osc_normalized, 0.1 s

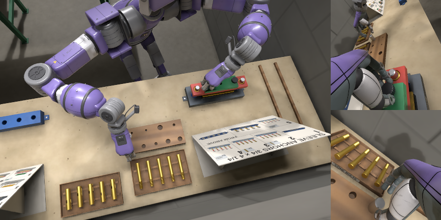R 504 -373 81, 0 0 -100, 94 -35 0, 41, tips 15 19 124, 24 75 125, 6 75 125, -10 40 66. L 471 57 136, 0 0 -100, -2 100 0, 19, tips 15 -28 124, 25 -62 126, 6 -62 125, -10 -44 56. Base. Camera 657 -340 920, -23 21 -95, 56 82 4

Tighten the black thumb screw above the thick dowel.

[0.000, 0.000, 0.000, 0.000, 0.000, 0.000, 0.13, 0.000, 0.000, 0.000, 0.000, 0.000, 0.000, 0.000, 0.000, 0.000, 0.000, 0.000, 0.000, 0.000, 0.000, 0.000, -0.002, 0.001, -0.010, 0.92, 0.000, 0.000, 0.000, 0.000, 0.000, 0.000, 0.000, 0.000, 0.000, 0.000, 0.000, 0.000, 0.000, 0.000, 0.000]
